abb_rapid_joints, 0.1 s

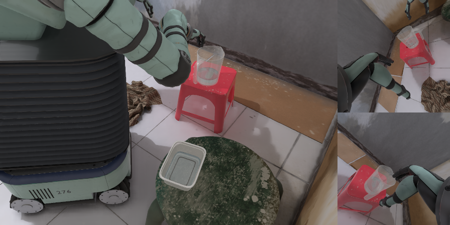R joints 72 7 -71 81 159 68 -138, 509 191 450, 16 14 -98, 77 60 21, 68, tips 13 -1 105, 17 80 106, 3 80 106. L joints -38 51 19 133 40 -34 35, 311 419 493, -1 0 -100, -100 0 1, 81, tips 13 10 103, 18 -89 104, 3 -89 105. Torso joints 5. Camera 303 -686 984, 9 71 -70, 99 -12 1
T_ROB_R: MoveAbsJ [71.6,7.1,-70.9,81.5,158.9,67.6,-138.0], vmax, fine, tool0;
T_ROB_R: g_MoveTo 68.4;
T_ROB_R: Set_thumb [12.6,-1.0,104.5];
T_ROB_R: Set_index [17.5,79.8,105.7];
T_ROB_R: Set_middle [3.4,80.3,105.6];
T_ROB_L: MoveAbsJ [-37.7,51.2,19.5,133.3,40.5,-34.0,34.8], vmax, fine, tool0;
T_ROB_L: g_MoveTo 80.6;
T_ROB_L: Set_thumb [12.7,10.3,103.3];
T_ROB_L: Set_index [17.8,-89.0,104.3];
T_ROB_L: Set_middle [3.5,-89.5,105.3];
Set_torso [5.1];

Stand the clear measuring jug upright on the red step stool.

T_ROB_R: MoveAbsJ [70.0,11.1,-72.8,91.1,155.9,74.3,-138.9], vmax, fine, tool0;
T_ROB_R: g_MoveTo 69.0;
T_ROB_R: Set_index [17.4,79.9,105.7];
T_ROB_R: Set_middle [3.4,80.5,105.6];
T_ROB_L: MoveAbsJ [-37.7,51.2,19.5,133.3,40.5,-34.1,34.8], vmax, fine, tool0;
